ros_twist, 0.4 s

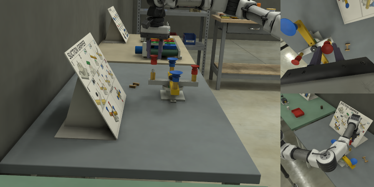R 773 10 180, 0 1 -100, 100 9 0, 35. Base. Camera 352 1271 452, 34 -89 -31, -93 -36 3

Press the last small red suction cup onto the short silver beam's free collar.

twist: {linear: {x: 0.013, y: -0.027, z: -0.039}, angular: {x: 0.00, y: 0.00, z: 0.00}}
gripper: {position: 0.000}
cmd_vel: {linear: {x: 0.000, y: 0.000}, angular: {z: 0.000}}
